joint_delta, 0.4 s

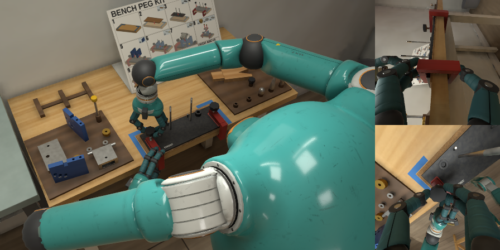R joints 95 11 -75 68 80 -86 -153, 459 118 73, 1 0 -100, -65 -76 0, 23, tips 0 -21 145, 12 19 146, -12 20 146. L joints 50 60 -98 96 -117 -52 168, 398 123 -9, 53 -85 -1, -1 0 -100, 70, tips 0 46 145, 12 -42 147, -12 -41 147. Torso joints 462. Base. Camera -203 425 934, 54 -37 -75, -53 -85 3

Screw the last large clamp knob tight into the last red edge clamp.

R498498498497498502499485t500521491i500484494m500484495 L500501500502500500499485t500474496i500516498m500516498 B500500500
